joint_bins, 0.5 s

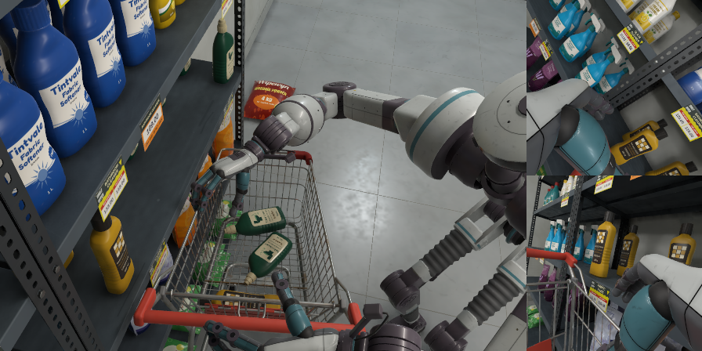R joints 21 62 21 131 47 -39 46, 677 -386 922, 56 37 -74, 82 -13 56, 85, tips 21 5 153, 30 110 155, 6 110 154. L joints 85 14 -13 112 51 -75 87, 809 -7 1152, 11 -98 -16, -98 -13 14, 119, tips 21 13 152, 30 -130 154, 6 -130 154. Torso joints 279. Camera 1018 336 1923, -37 -56 -74, -85 52 4

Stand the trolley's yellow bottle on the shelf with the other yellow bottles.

157 162 44 105 138 198 71 182 128 128 128 128 128 128 128 128 128 128 128 128 128 128 128 128 255 128 128 128 128 128 128 128 128 128 128
